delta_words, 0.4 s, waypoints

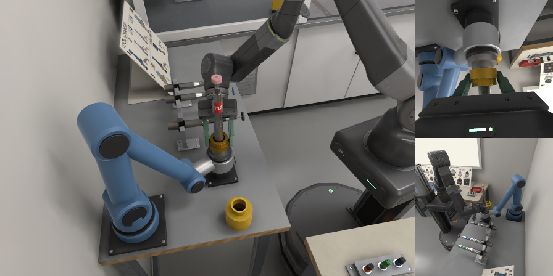R -1 599 518, 1 58 -82, 100 -1 0, 58. Camera 758, -4 75 67, 100 6 0

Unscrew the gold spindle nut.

R away 1 ccw 5 tipleft 1 open 11
